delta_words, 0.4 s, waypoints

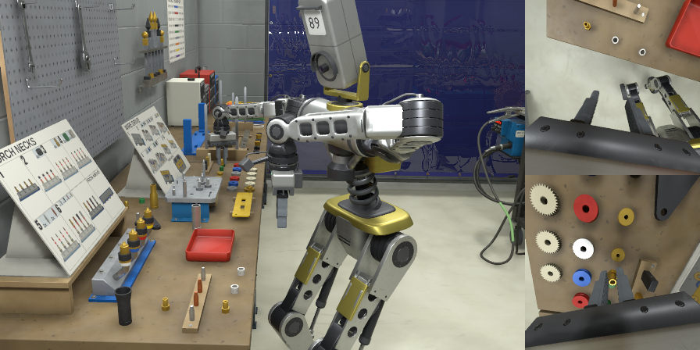R -163 567 2068, 0 100 0, -93 0 -37, 15. L 48 436 1103, 0 100 0, -1 0 100, 47. Base. Camera 618, 0 29 96, 100 -1 0

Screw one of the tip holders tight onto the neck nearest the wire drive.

R left 6 up 45 near 17 tipaway 0 close 15 L right 0 B500500500
